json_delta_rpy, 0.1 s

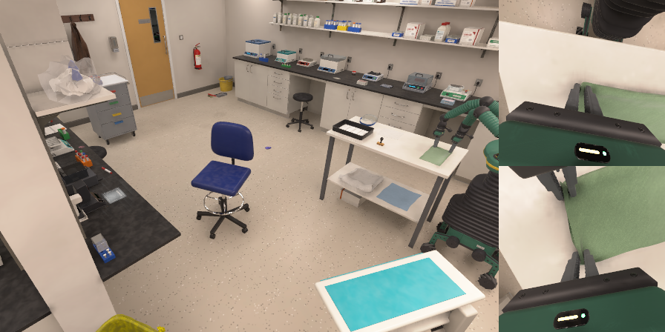R 557 -164 14, -7 7 -100, 5 100 6, 13. L 428 -159 14, 9 4 -100, 4 100 4, 13. Base. Camera 2 2653 1261, 62 -57 -54, -68 -74 0

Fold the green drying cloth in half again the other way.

{"right": {"position": {"x": 0.1, "y": 1.1, "z": 0.0}, "grip": 0.08}, "left": {"position": {"x": 0.9, "y": 2.0, "z": 0.0}, "grip": 0.07}}
